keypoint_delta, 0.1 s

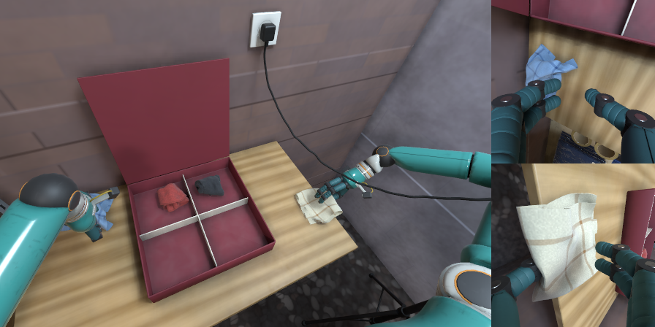R 328 679 446, -67 68 -29, -62 -73 -27, 53, tips 0 -36 145, 12 34 147, -12 34 146. L -327 558 278, -21 93 31, 54 37 -76, 28, tips 0 23 145, 12 -22 147, -12 -22 147. Base. Camera 1447, 6 75 65, 100 -8 0

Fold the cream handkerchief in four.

R502501501496496498502502500t500503500i500498500m500497500 L500500500502502497498498503t500500500i500500500m500500500 B500500500
